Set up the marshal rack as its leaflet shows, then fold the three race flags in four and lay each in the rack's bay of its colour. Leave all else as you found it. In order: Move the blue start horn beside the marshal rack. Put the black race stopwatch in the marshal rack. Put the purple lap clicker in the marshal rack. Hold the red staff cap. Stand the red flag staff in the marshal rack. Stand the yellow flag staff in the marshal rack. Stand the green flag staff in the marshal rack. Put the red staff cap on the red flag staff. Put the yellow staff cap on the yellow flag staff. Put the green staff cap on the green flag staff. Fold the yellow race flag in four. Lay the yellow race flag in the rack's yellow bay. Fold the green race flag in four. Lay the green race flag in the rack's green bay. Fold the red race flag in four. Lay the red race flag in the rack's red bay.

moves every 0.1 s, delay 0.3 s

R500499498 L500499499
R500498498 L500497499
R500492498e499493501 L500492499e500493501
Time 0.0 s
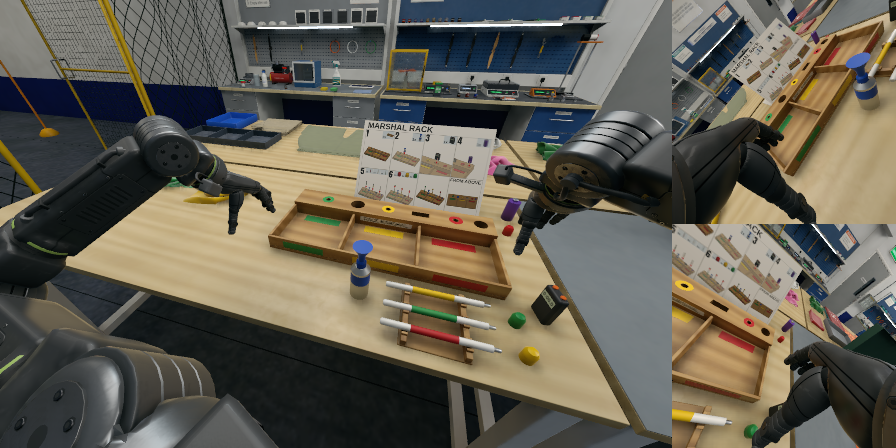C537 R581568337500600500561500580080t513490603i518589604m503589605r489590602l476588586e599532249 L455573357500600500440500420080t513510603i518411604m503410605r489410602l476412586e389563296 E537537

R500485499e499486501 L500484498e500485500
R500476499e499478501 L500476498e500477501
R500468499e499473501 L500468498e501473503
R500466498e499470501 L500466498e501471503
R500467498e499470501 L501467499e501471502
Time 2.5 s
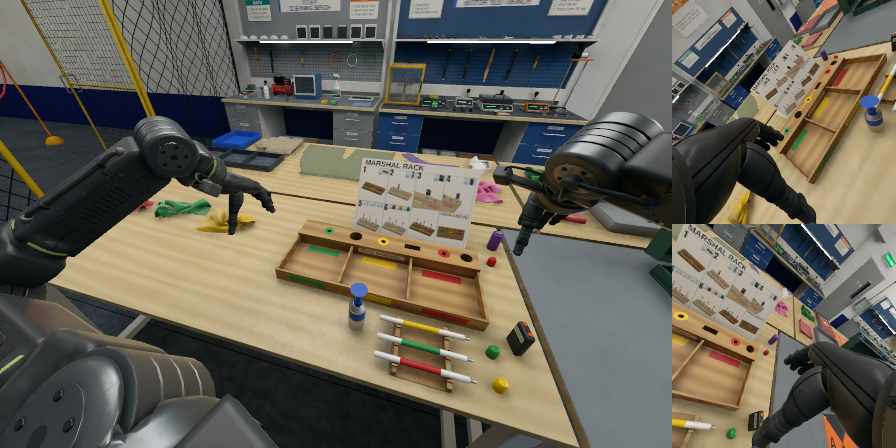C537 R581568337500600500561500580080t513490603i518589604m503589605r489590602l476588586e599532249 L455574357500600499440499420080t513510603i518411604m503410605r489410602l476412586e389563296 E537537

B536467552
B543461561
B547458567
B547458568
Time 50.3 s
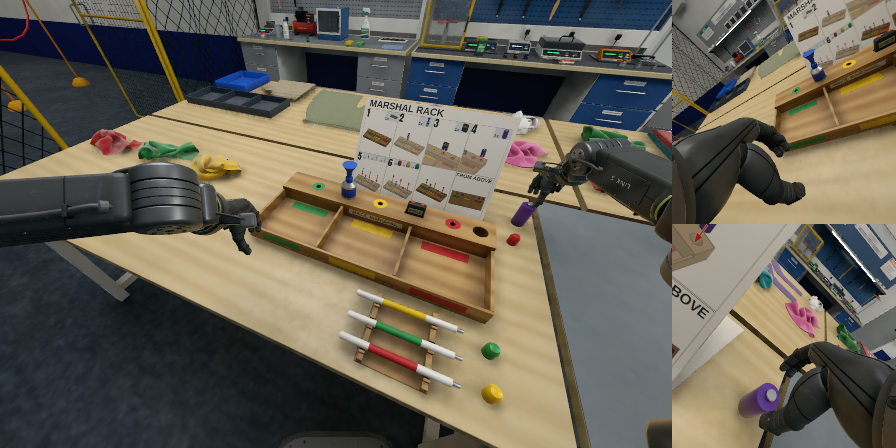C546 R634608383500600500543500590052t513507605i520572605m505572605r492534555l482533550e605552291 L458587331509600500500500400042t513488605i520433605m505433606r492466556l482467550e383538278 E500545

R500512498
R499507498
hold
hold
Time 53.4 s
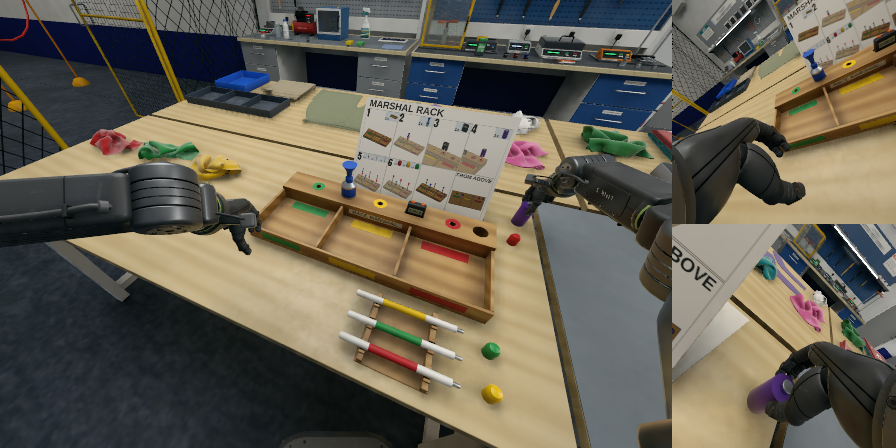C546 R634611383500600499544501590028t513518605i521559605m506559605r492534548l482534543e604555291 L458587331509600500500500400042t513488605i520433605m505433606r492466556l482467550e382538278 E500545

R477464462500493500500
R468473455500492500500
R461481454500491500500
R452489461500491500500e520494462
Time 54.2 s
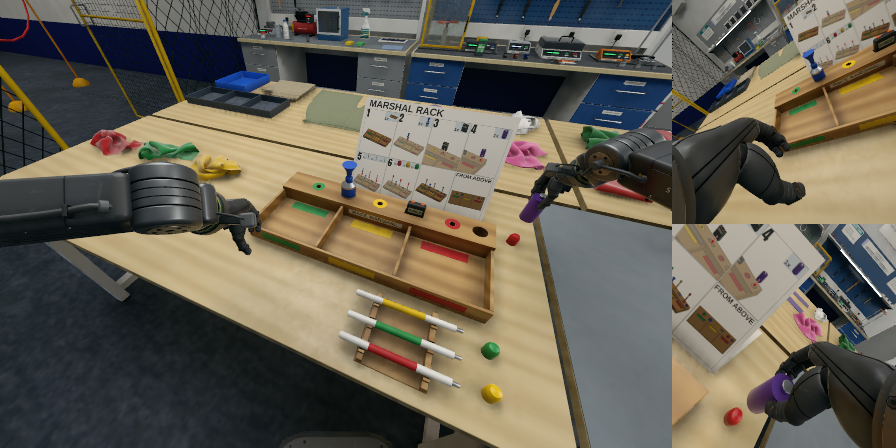C546 R617595366501600501531499595028t513518605i521559605m506559605r492535547l482535543e620544269 L458587331509600500500500400042t513488605i520433605m505433606r492466556l482467550e382538279 E500545

R454501494500494501500
R466505497
R476508500
R484510501
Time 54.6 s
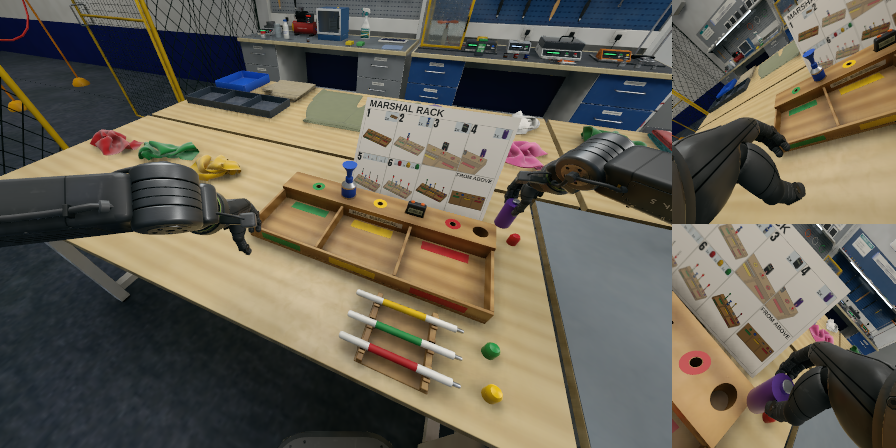C546 R598595362501600500523499597028t513518605i521559605m506559605r492535547l482535543e620544268 L458587331509600500500500400042t513488605i520433605m505433606r492466556l482467550e383538279 E500545

R490510500
R495507499
hold
hold
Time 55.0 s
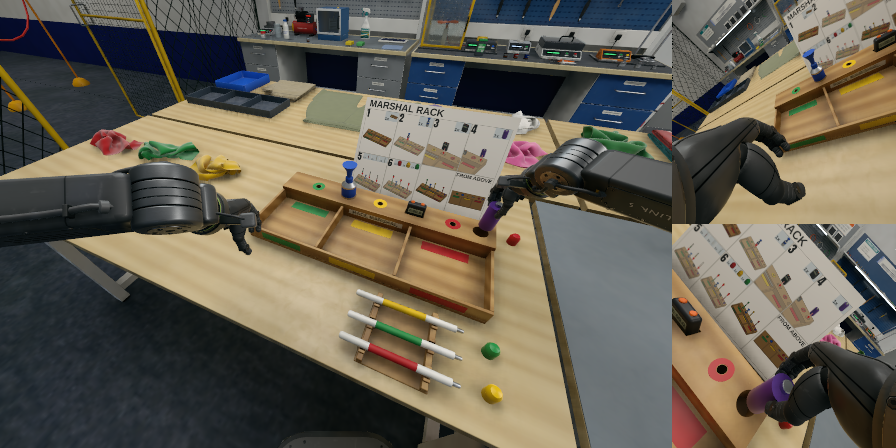C546 R593598362500600500522500598028t513518605i521559605m506559605r492535547l482535543e619544270 L458587331509600500500500400042t513488605i520433605m505433606r492466556l482467550e383538278 E500545

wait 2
R499500498
R498500497
R498501497t503524492i497487496r499501500
R499502498
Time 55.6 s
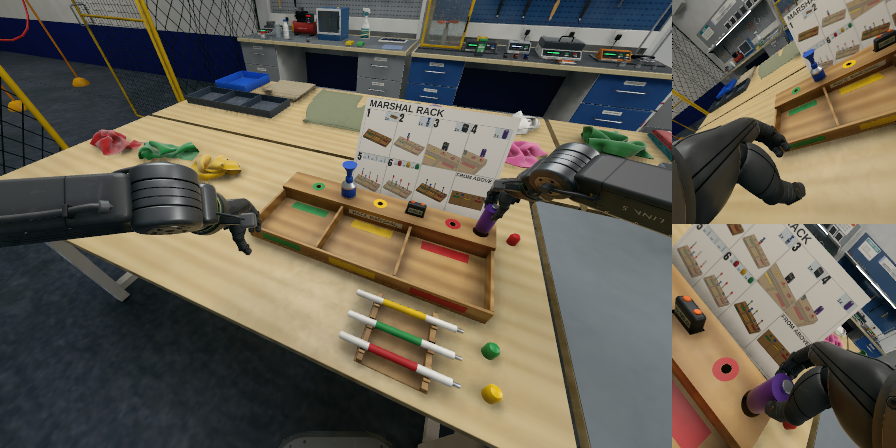C546 R593599362500600500522500598028t513518605i521559605m506559605r492535547l482535543e619544271 L458587331509600500500500400042t513488605i520433605m505433606r492466556l482467550e383538278 E500545

R499504499
R499505500
R499506500
R499507499
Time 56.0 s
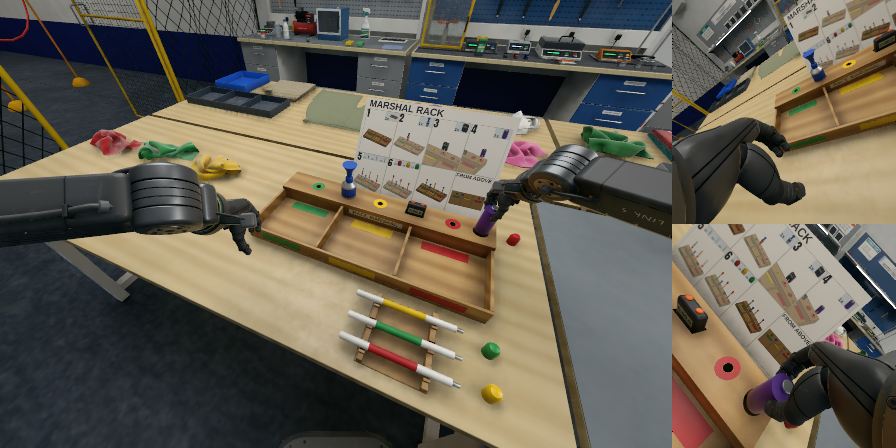C546 R592600362500600500522500598028t514518604i519559605m505559605r491536547l482535543e619545270 L458587331509600500500500400042t513488605i520433605m505433606r492466556l482467550e383538279 E500545

R500508499
R500508498e498500504
R500507498e498497503
R500506498e499500502
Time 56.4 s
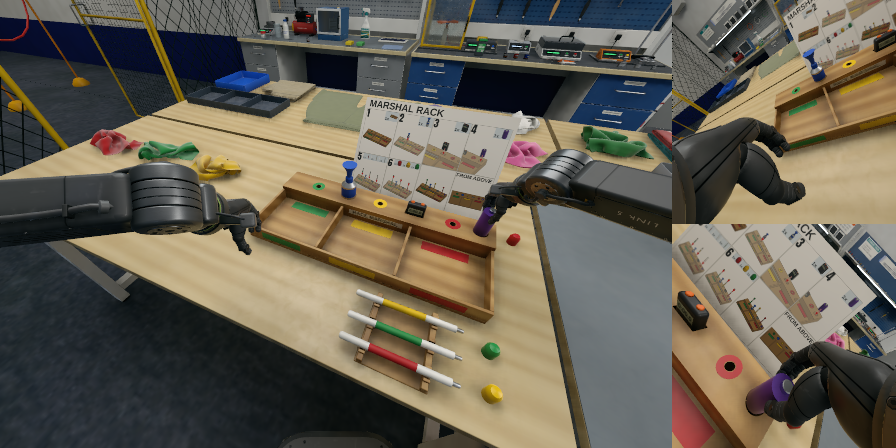C546 R592602362500600500522500598028t514518604i519559605m505559605r491536547l482535543e619545271 L458587331509600500500500400042t513488605i520433605m505433606r492466556l482467550e383538278 E500545

R500506498e499501502
R500507499
R500507499
R499507499
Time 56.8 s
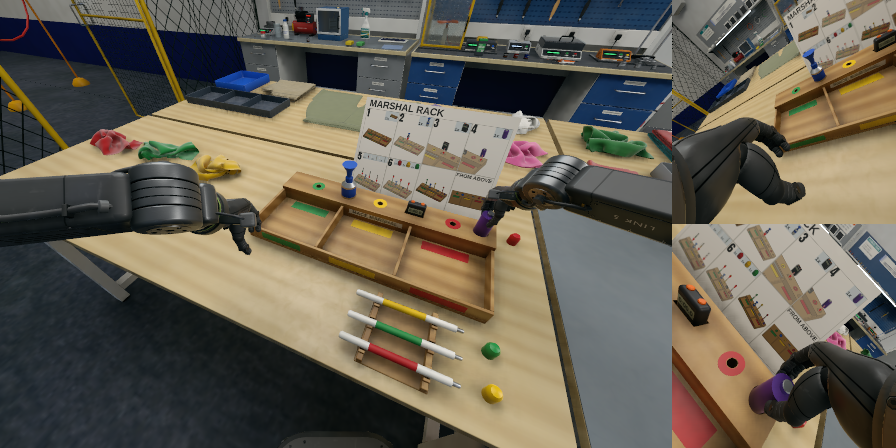C546 R592605362500600500522500598028t514518604i519559605m505559605r491536547l482535543e619545271 L458587331509600500500500400042t513488605i520433605m505433606r492466556l482467550e383538278 E500545

R499506499t501524493i499487497
R499506498
R499506498
R499507498
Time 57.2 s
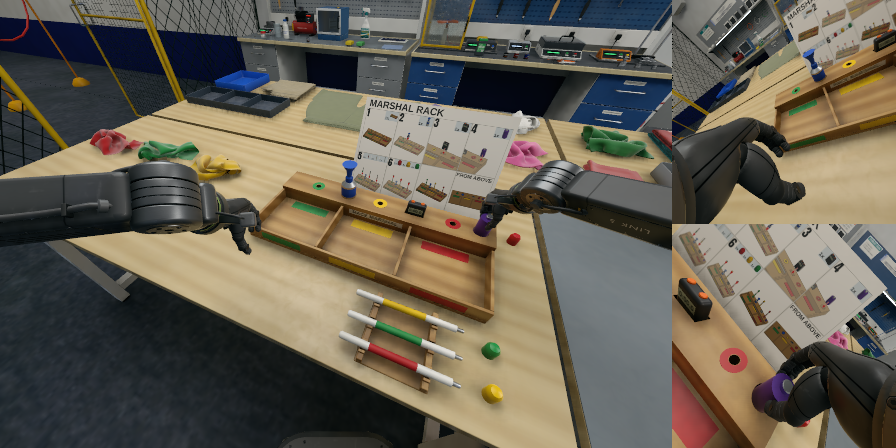C546 R592607362500600500522500598028t514518604i520559605m505559605r491536547l482535543e619546272 L458587331509600500500500400042t513488605i520433605m505433606r492466556l482467550e383538278 E500545

R499507499
R498507499
R498507499
R499506499
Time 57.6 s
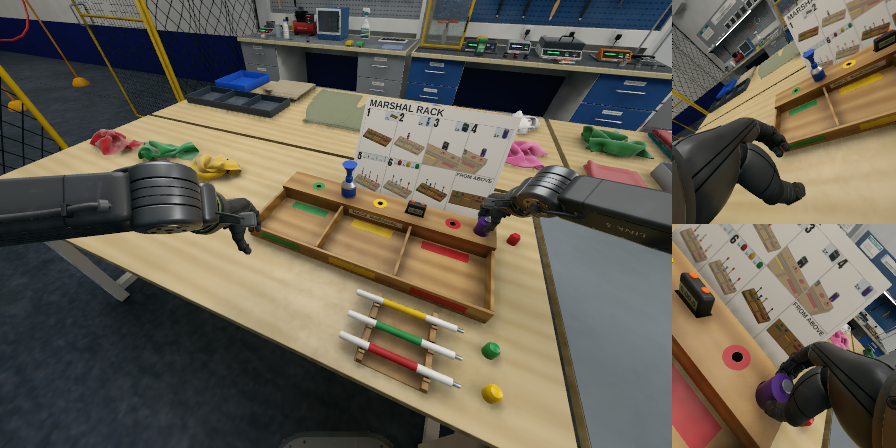C546 R592609361500600500522500598028t514518604i520559606m505559605r491536547l482535543e618546272 L458587331509600500500500400042t513488605i520433605m505433606r492466556l482467550e383538278 E500545

R499505499
hold
hold
hold
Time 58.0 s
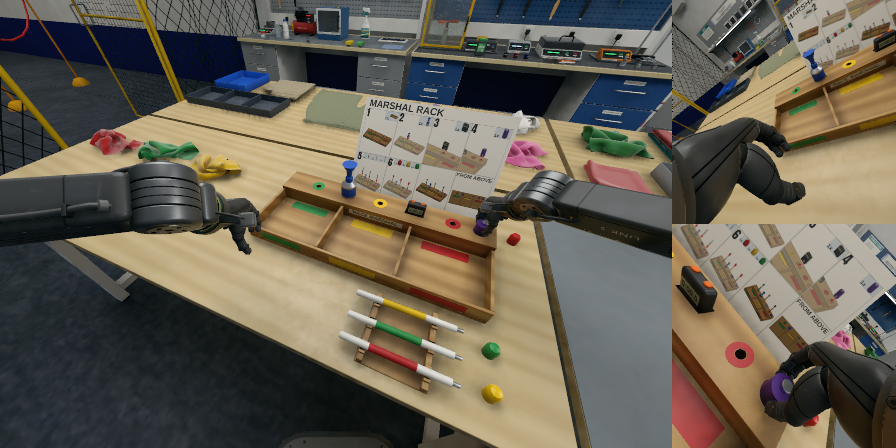C546 R592612362500600500522500598028t514518604i520559606m505559605r491536547l482535543e618547272 L458587331509600500500500400042t513488605i520433605m505433606r492466556l482467550e383538278 E500545

Rt501514497i499493498m500494498
Rt500501500i500499500m500499500
Rt500499500i500501500m500501500
Rt500499500i500502500m500501500
Rt500498500i500502500m500502500
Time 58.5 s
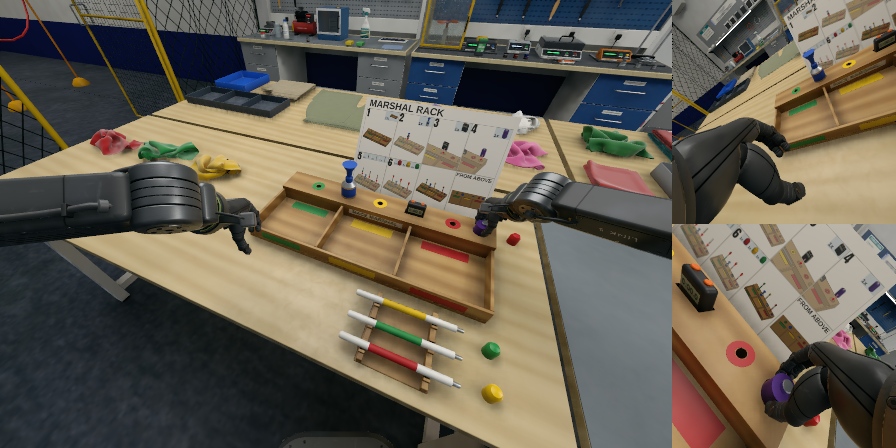C546 R592612362500600500522500598030t513517604i520559606m505560605r491536547l482535543e618547273 L458587331509600500500500400042t513488605i520433605m505433606r492466556l482467550e383538278 E500545

Rt500498500i500502500m500502500
R500500499t500493500i500508500m500508500r500500501l500500501
Rt500491500i500510500m500511500r500498505l501498504
Rt500493500m500508500r500499503l500499503
Rr500499505l501498504
Rr500499504l500499503
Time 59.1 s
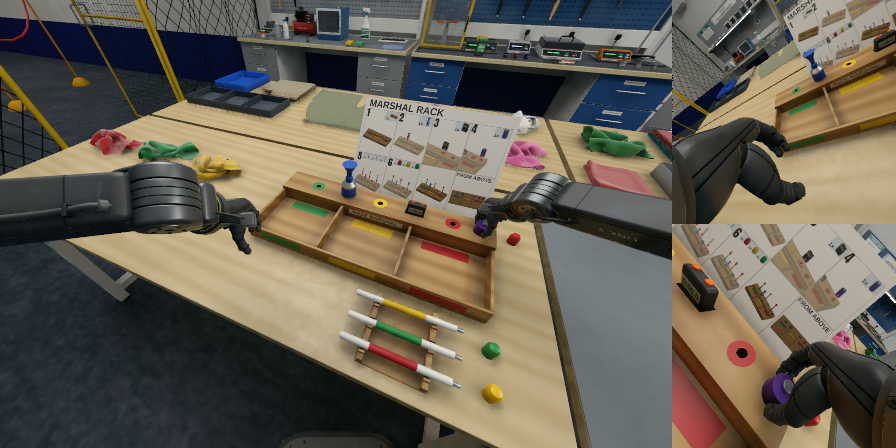C546 R592612362500600500522500598041t513512605i520566606m505566606r491536548l481535543e618547273 L458587331509600500500500400042t513488605i520433605m505433606r492466556l482467550e383538278 E500545

Rl501499503
Rr500500502
Rr500500501
Rl500500501
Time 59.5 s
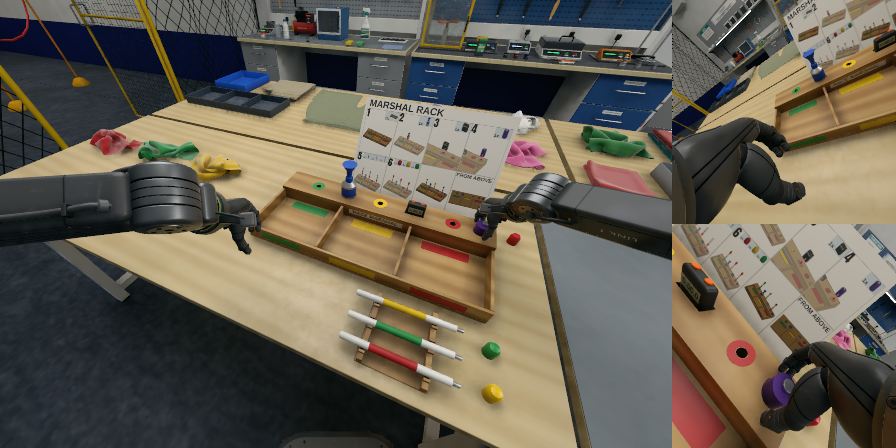C546 R592612362500600500522500598052t513507604i520571606m505572606r491534554l482533548e618547273 L458587331509600500500500400042t513488605i520433605m505433606r492466556l482467550e383538278 E500545

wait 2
R500488499
R502478499t500503500i499498500m500497500
R509473500500502500500t500504500i499499500m500498500
R518475500500503500500t500512500i499495500m500494499r500500499l500500499
R536483501499505500500t499501500i500501500m500499500r500500501l501500500
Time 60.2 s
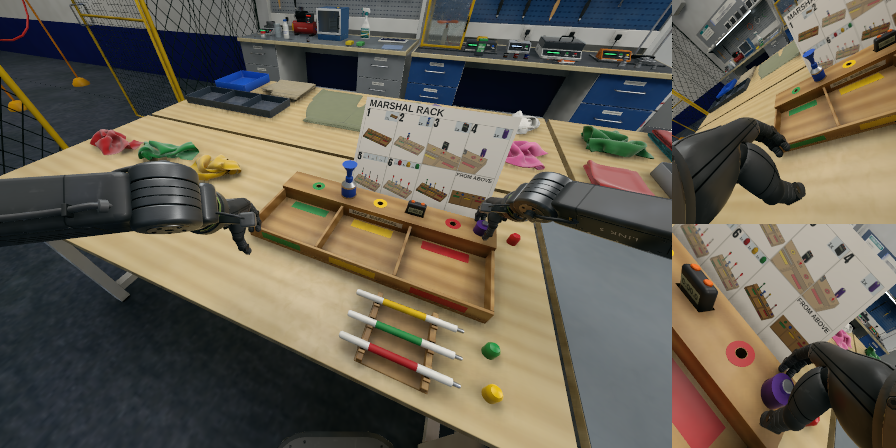C546 R592610362500600500522500598052t513507604i520571606m505571606r491534555l482533550e618547272 L458587331509600500500500400042t513488605i520433605m505433606r492466556l482467550e383538278 E500545

R552491502499506500500t500508499i500496499m500495499r500500499l501500499
R560503503499506500500t500496500i501500500m500501500r500500501l501500500
R559514504500506500500
R548526503501506499500i500501500e499507504
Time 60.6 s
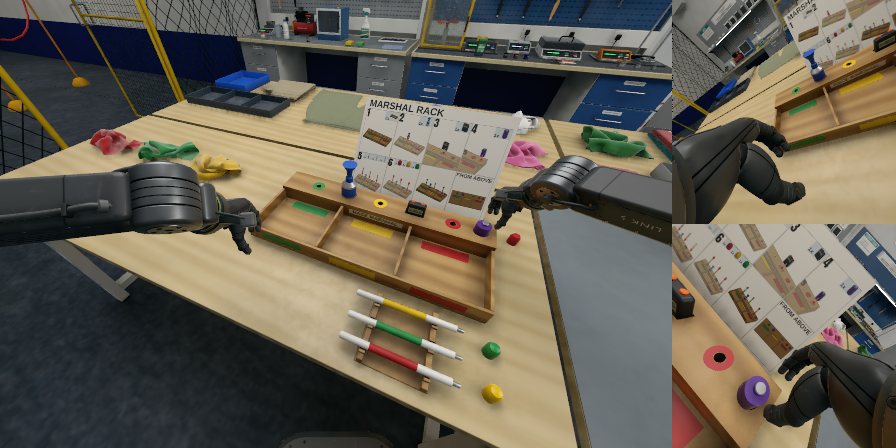C546 R601604362500600500526500597042t513513604i520569606m505567605r491534555l482533550e620546269 L458587331509600500500500400042t513488605i520433605m505433606r492466556l482467550e383538279 E500545

R535534502501506499500e497507508
R520534501
R509529500
R503520499
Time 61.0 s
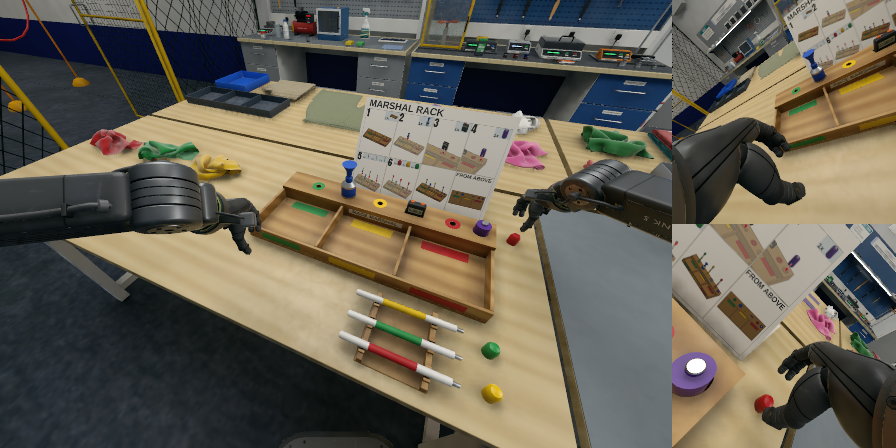C546 R618610364500600500532501595045t513511605i520568605m505568605r491534556l482533550e620548269 L458587331509600500500500400042t513488605i520433605m505433606r492466556l482467550e382538279 E500545

R500512498
hold
R499502499
hold
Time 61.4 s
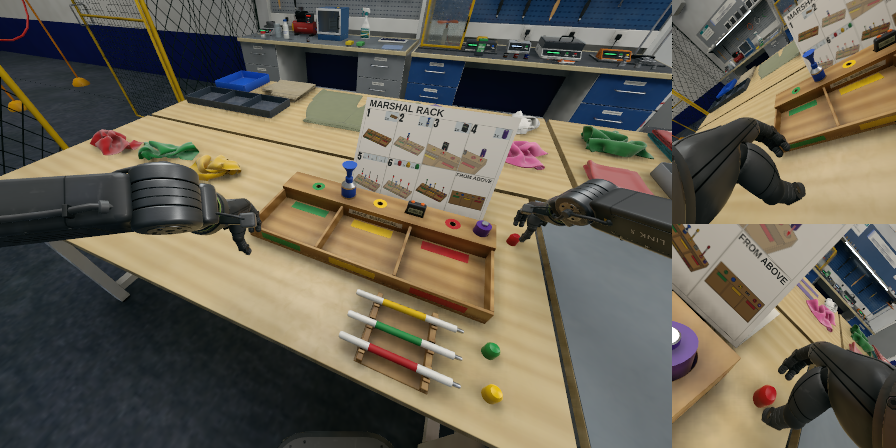C546 R621618364500600500534500594045t513510605i520568605m505568605r491534556l482533550e619550271 L458587331509600500500500400042t513488605i520433605m505433606r492466556l482467550e383538278 E500545

hold
hold
hold
hold
hold
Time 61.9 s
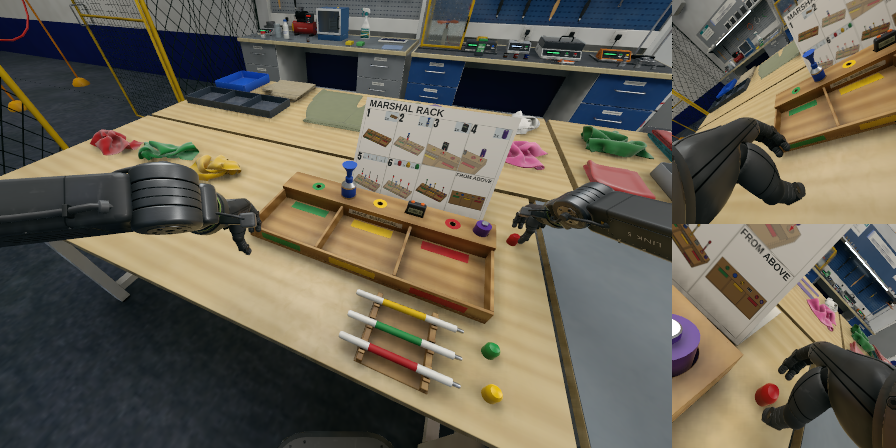C546 R620619364500600500534500594045t513510605i520568605m505568605r491534556l482533550e619550271 L458587331509600500500500400042t513488605i520433605m505433606r492466556l482467550e383538278 E500545

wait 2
R500503499t500503500i500498500m500498500
R500507499t500505500
R499513499t500512498i500494499m500495499r500500498l500500499
R499516499t500503500i500498500m500499500r500500499l500500501
R499516499t500498500r501500500
R499512499r500500501l500500501
R499507499i500501500
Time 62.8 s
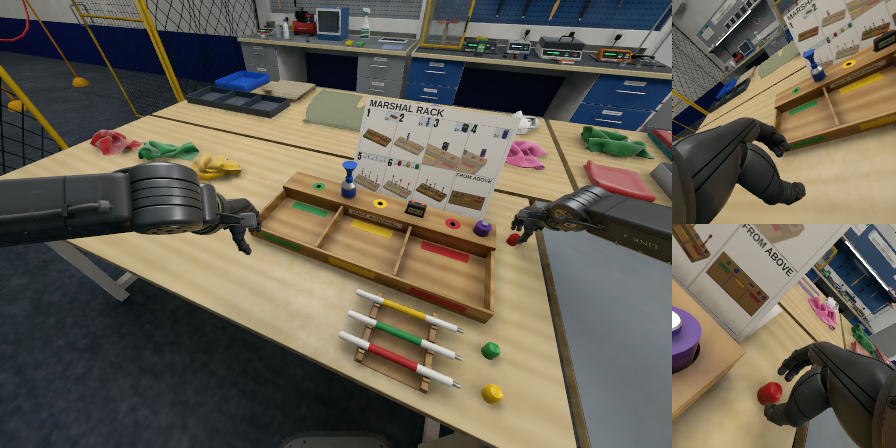C546 R620623364500600500534500594034t513518604i520564605m505565605r491534555l482533550e619551272 L458587331509600500500500400042t513488605i520433605m505433606r492466556l482467550e383538278 E500545

hold
Rt500499500
hold
hold
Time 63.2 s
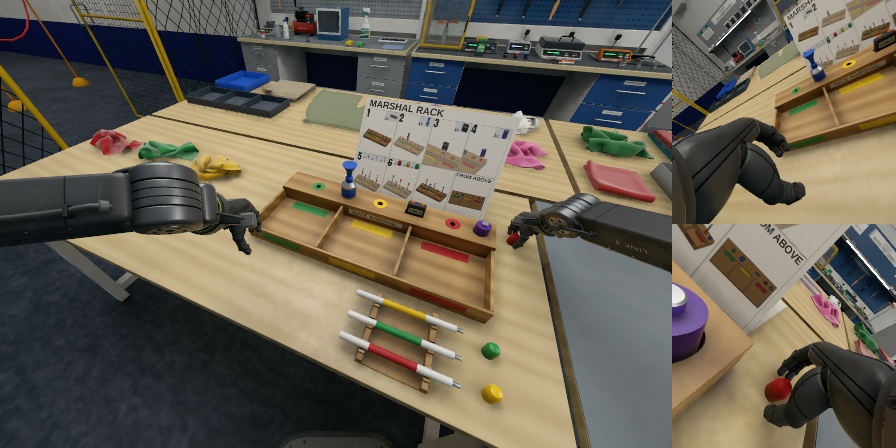C546 R620626364500600500534500594039t513514604i520566605m505566605r492534555l482533550e618553273 L458587331509600500500500400042t513488605i520433605m505433606r492466556l482467550e383538278 E500545

Rt500505500i500495500m500495500
hold
Rt500505500m500495500
Rt500504500i500496500m500495500
Rt500504500i500496500m500495500
Rt500504500i500496500m500495500
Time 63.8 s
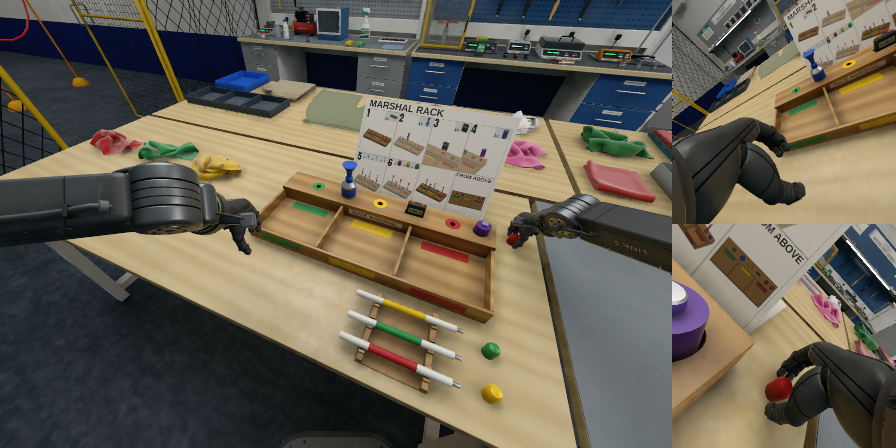C546 R620626364500600500534500594031t513517604i520561605m505561605r492534555l482533550e618553273 L458587331509600500500500400042t513488605i520433605m505433606r492466556l482467550e383538278 E500545

Rt500504500i500496500m500495500
Rt500504500i500496500m500495500
Rt500499500i500496500m499500500
Rm500501500
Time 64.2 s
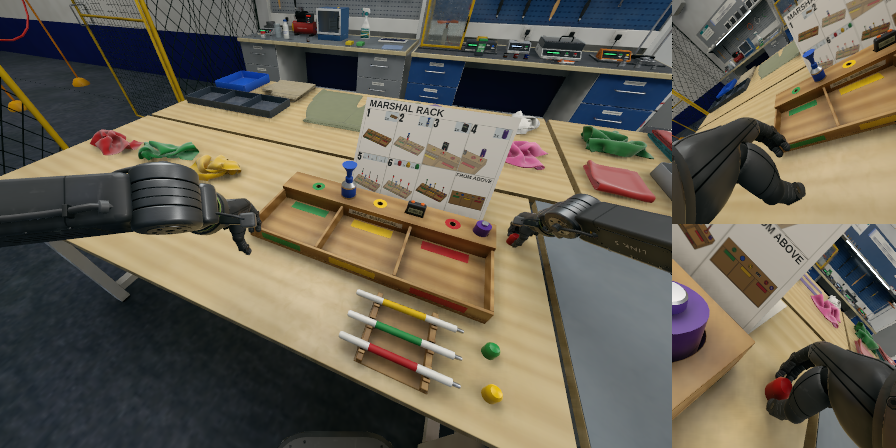C546 R620626364500600500534500594022t513521605i520557605m505556605r492534555l482533550e618553273 L458587331509600500500500400042t513488605i520433605m505433606r492466556l482467550e383538278 E500545

Rt500510497i499497499m500496498r500500499l500500499
Rt502520494i499494498m500491497r500500497l501500498
Rt501516496i499496499m500493498
Rt501515496i499493498m500492497l501500498
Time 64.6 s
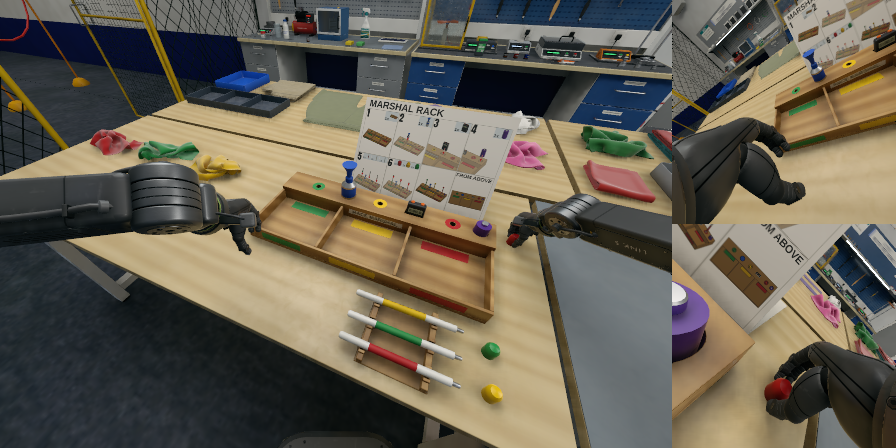C546 R620626364500600500534500594021t513521605i520554605m505555605r492534555l482533550e618553273 L458587331509600500500500400042t513488605i520433605m505433606r492466556l482467550e383538278 E500545

Rt501516496m500491497r500500498l501500498
Rr500500498
Rm499491496r500500498l500500498
Rr500500498l500500498
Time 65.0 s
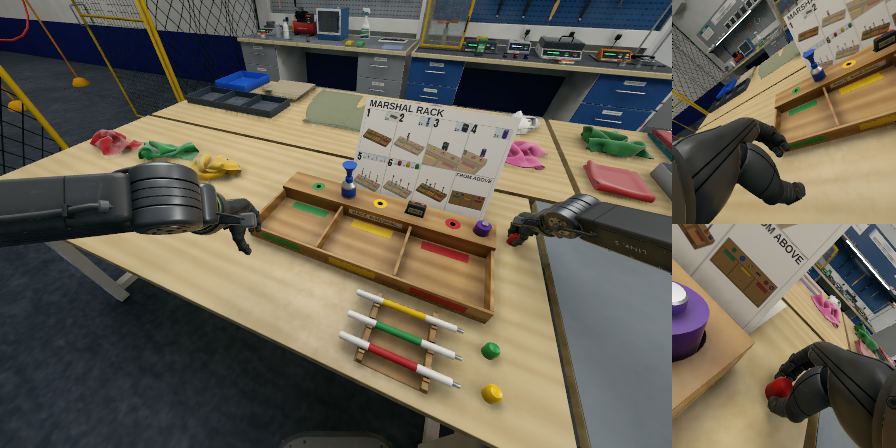C546 R620626364500600500534500594018t513524604i520554605m506555605r492534552l483533547e618553273 L458587331509600500500500400042t513488605i520433605m505433606r492466556l482467550e383538279 E500545

R499498499
R499488500r500500498l500500498
R499475500
R499459499500498500500
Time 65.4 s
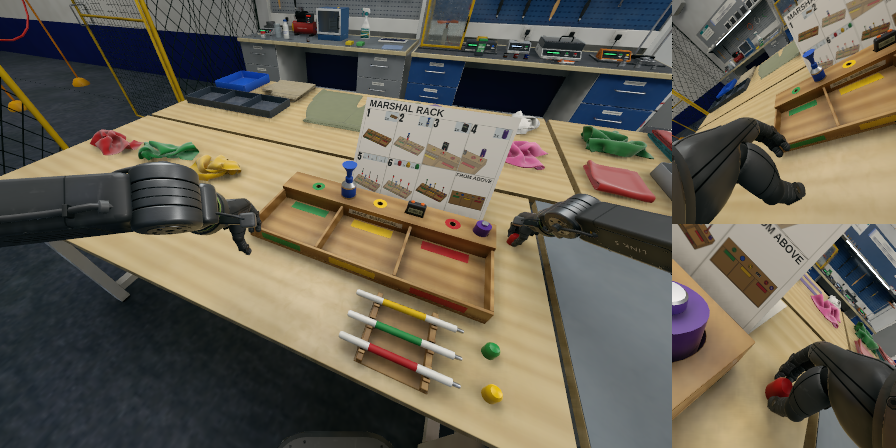C546 R620626364500600500534500594018t513524604i520554605m505554605r492533550l482533545e618553273 L458587331509600500500500400042t513488605i520433605m505433606r492466556l482467550e383538278 E500545

R499449496500496500500
R495444487500491500500r500501499l500501499
R489445478500487501500t502518494i499492497m500490496
R483452468499485501500t502520493i499491497m500489496
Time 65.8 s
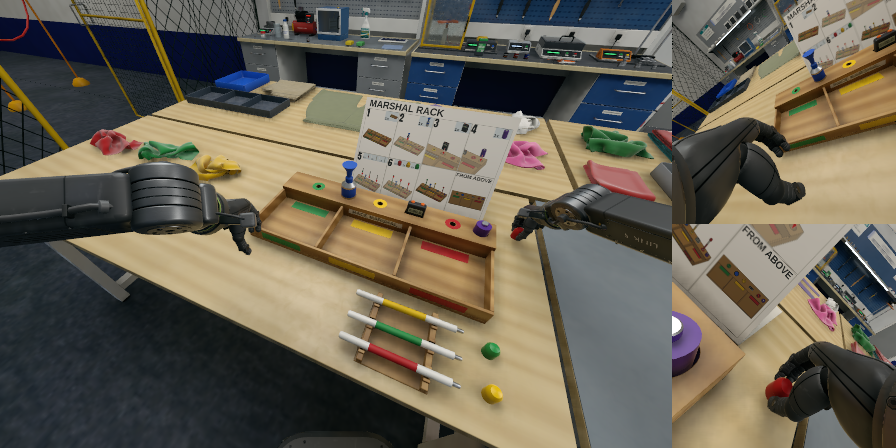C546 R620616364500600500533500594018t513524604i520554605m505554605r492533549l482533544e620550270 L458587331509600500500500400042t513488605i520433605m505433606r492466556l482467550e383538278 E500545

R477459462499484500500t502523492i499490497m500488495r500501499l500501499
R473467460500484500500
R469472459500485500500t502522492
R464476457499486501500r499501500l500501500
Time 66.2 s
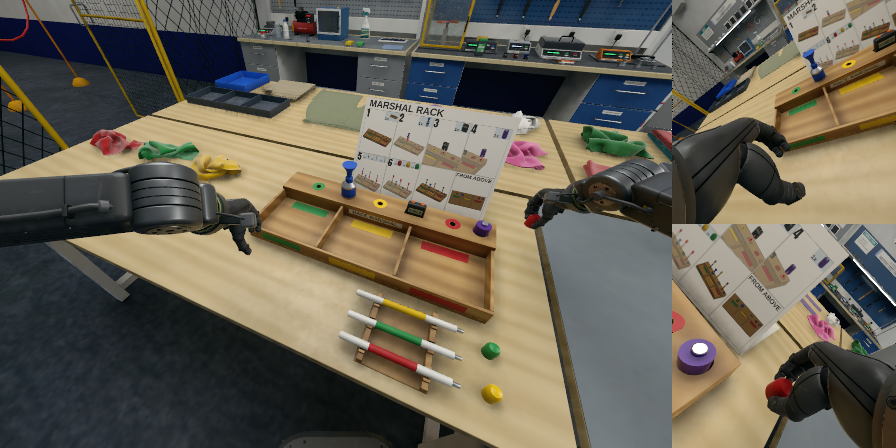C546 R616600356500600500519500598017t513524604i520554605m505554605r492534548l482534543e624548259 L458587331509600500500500400042t513488605i520433605m505433606r492466556l482467550e382538279 E500545

R460480456499487501500
R462485461499489501500
R468491470499492500500
R479495481
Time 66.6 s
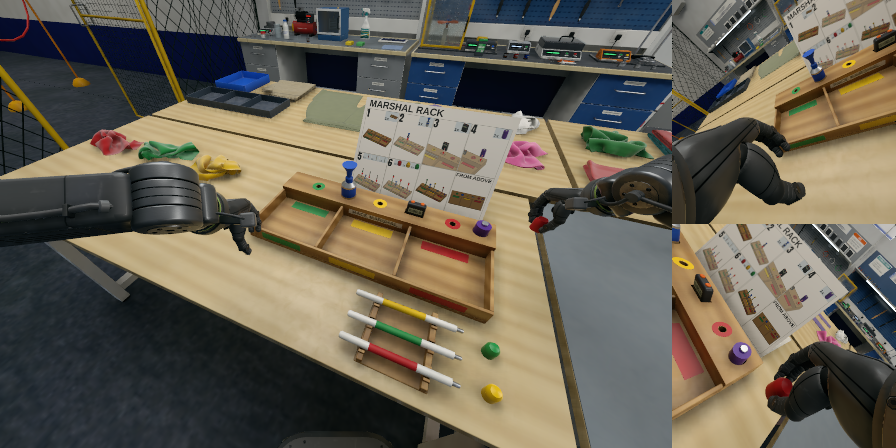C546 R606592343500600500504500600017t513524604i520554605m505554605r491535547l481535543e627551247 L458587331509600500500500400042t513488605i520433605m505433606r492466556l482467550e383538279 E500545

hold
R495499496
Rt501515495i499494498m500491496r500501499
hold
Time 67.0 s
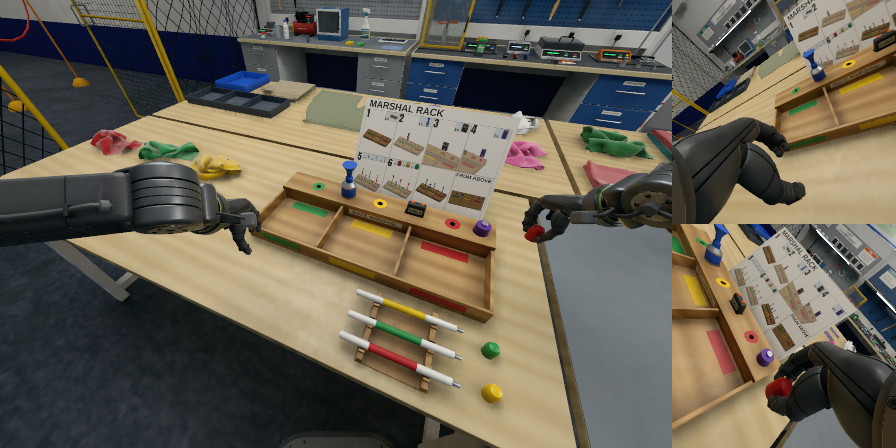C546 R598590336501600500497500600017t513524604i520554605m505554605r491536547l481535543e627552243 L458587331509600500500500400042t513488605i520433605m505433606r492466556l482467550e383538279 E500545

hold
R499498499 L500498499
R499492499e500493501 L500493499e500492500
R500484499e500485501 L500484499e500484500
R500475499e500477501 L499475499e500476500
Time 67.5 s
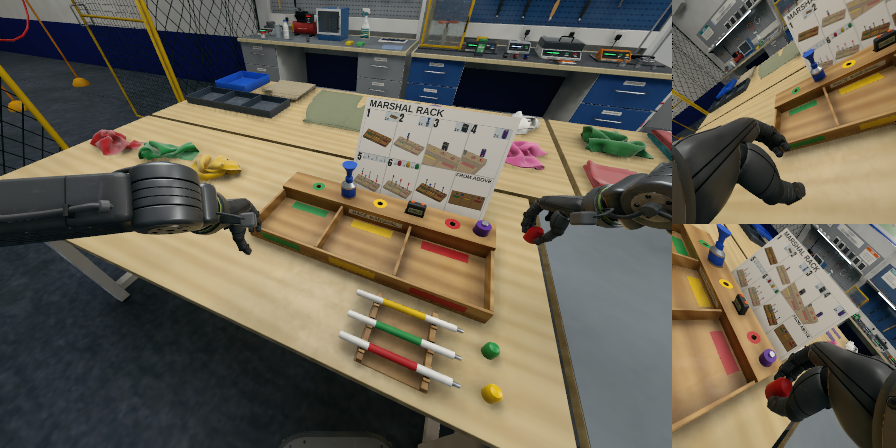C546 R598590335500600500497500600018t513524604i520554605m506554605r491536547l481535543e627552243 L458587331509600500500500400042t513488605i520433605m505433606r492466556l482467550e383538279 E500545

R500468499e500473501 L499468498e500472500
R499467499e500472501 L499468499e500472500
R499469499e500472501 L499469499e500472500
R499472499e500472501 L499472499e500473501
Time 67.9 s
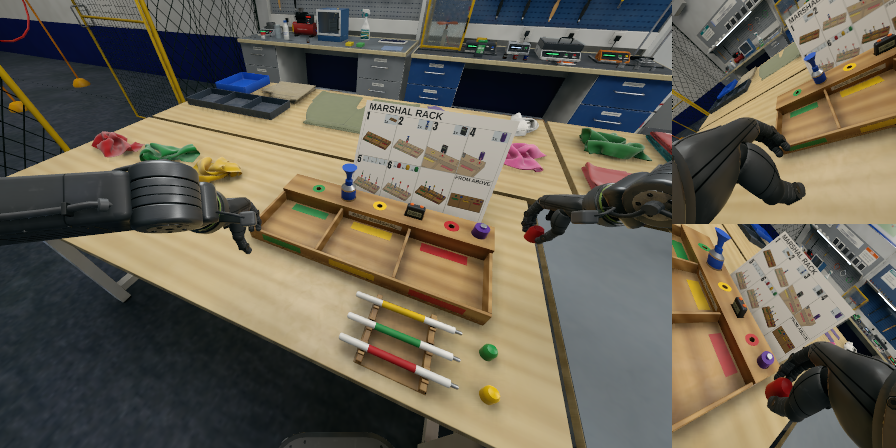C546 R598589335500600500497500600018t513524604i520554605m506554605r491536547l481535543e627551243 L458586331509600500500500400042t513488605i520433605m505433606r492466556l482467550e383537278 E500545

R500471499e500472501 L499471499e500472501
R500472499e500472501 L500472499e500473501
R500472499e500472501 L500472499e500473501
R499473499e500472501 L500473499e500473501
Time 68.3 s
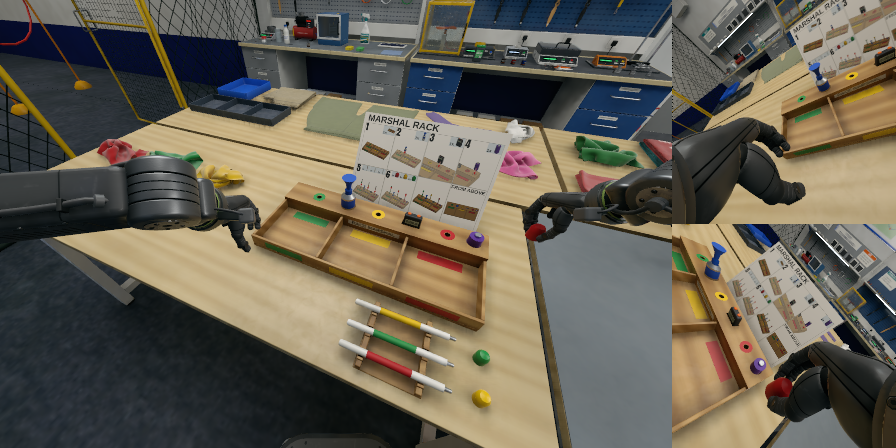C546 R597588335500600500497500600018t513524604i520554605m506554605r491536547l481535543e627551243 L458585331509600500500500400042t513488605i520433605m505433606r492466556l482467550e383537278 E500545

R499472499e500472500 L499474499e500473501
R499476499e500472500 L499477499e500474501
R499482499e500478500 L499483498e500479501
hold
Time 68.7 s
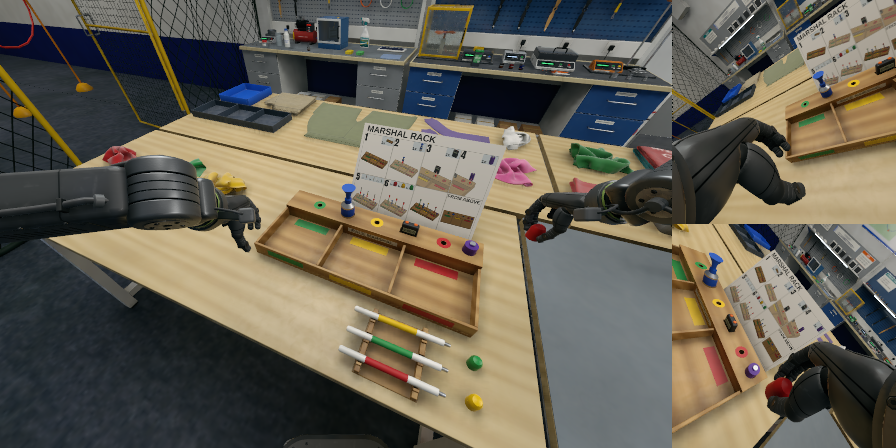C546 R598588335500600500497500600018t513524604i520554605m506554605r491536547l481535543e627551243 L458585331509600500500500400042t513488605i520433605m505433606r492466556l482467550e383537279 E500545

hold
hold
hold
B499499496
